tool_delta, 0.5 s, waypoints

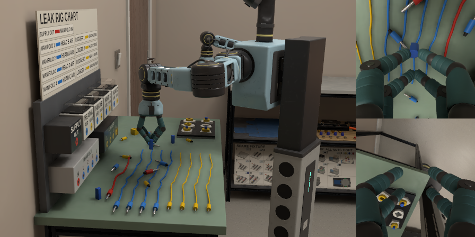R 142 378 2118, 0 100 0, 97 0 26, 34, tips 19 -25 131, 19 25 131, -19 25 131, -19 -25 131. L -87 446 1438, -1 100 -1, -100 -1 -8, 8, tips 19 10 130, 19 -14 131, -19 -7 130, -19 4 130. Base. Camera 542, 0 25 97, 100 -2 0

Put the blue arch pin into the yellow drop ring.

R500500500500500500499t500500500i500500500m500500500r500500500 L302427497501499507492t500487494i500521490m500519490r500481489 B500500500
